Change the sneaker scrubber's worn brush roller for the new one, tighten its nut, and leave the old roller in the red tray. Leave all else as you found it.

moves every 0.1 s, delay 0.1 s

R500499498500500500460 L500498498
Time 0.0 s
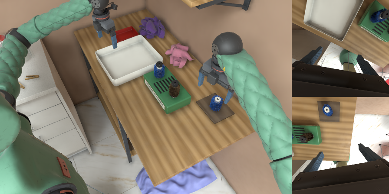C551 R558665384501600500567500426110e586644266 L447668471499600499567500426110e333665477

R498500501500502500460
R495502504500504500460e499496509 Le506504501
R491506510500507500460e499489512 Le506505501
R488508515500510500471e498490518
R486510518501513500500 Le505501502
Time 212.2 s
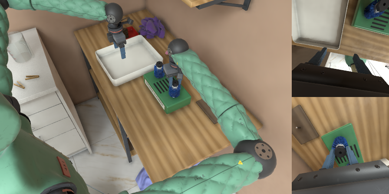C551 R528705433500600500404500474035e573660315 L460686472500600500545500411084e335609476

R500499498500505500500
R500499499500499500500
hold
hold
hold
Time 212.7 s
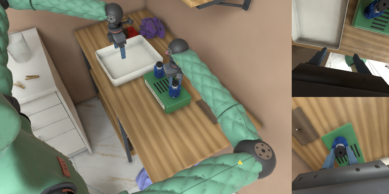C551 R528705433500600499403500476035e573660315 L460686472500600500545500411084e335609476

hold
R500499499500500500517
hold
hold
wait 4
R500498498500491500500
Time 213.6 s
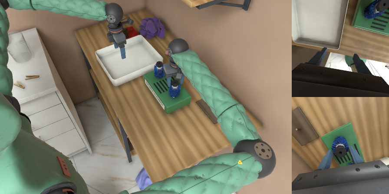C551 R528706433500600499403500476052e573660315 L460686472500600500545500411084e335609476

R500498498500479500500
R500498498500482500500
hold
hold
R499498498
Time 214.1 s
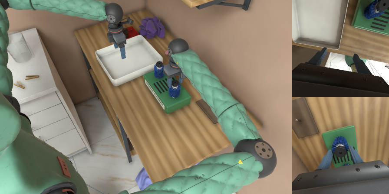C551 R528705433500600499410499456052e573659315 L460686472500600500545500411084e335609476

hold
hold
hold
R500499498501500500492
hold
hold
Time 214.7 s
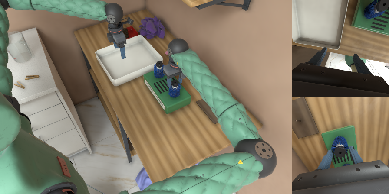C551 R528705433500600499410500456052e574659315 L460686472500600500545500411084e335609476

R500498499500500500492
R500498499500500500492
R500498499500500500492
R500499499500500500492
hold
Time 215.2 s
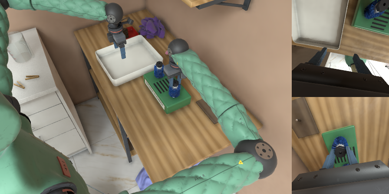C551 R528705433500600500410500456034e574659315 L460686472500600500545500411084e335609476

hold
R499498498500500500492
hold
hold
R500498498
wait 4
R500498499
hold
hold
R500498499500501500500
R500498499500505500500
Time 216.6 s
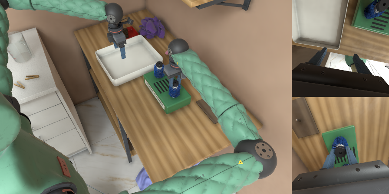C551 R528705433500600499410499456034e574659315 L460686472500600500545500411084e335609476

R500498499500510500500
R500498498500512500500
R500498498500498500500
hold
hold
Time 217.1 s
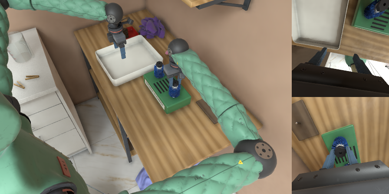C551 R528705433500600499408499460034e574659315 L460686472500600500545500411084e335609476

hold
hold
R500499499500499500519
hold
hold
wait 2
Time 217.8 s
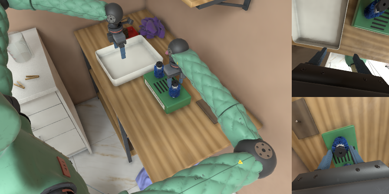C551 R528706433500600499409499459053e573659315 L460686472500600500545500411084e335609476

hold
R499491498501500500540
R499484498501500500540
R498475498500500500536
R498469497
R499464495
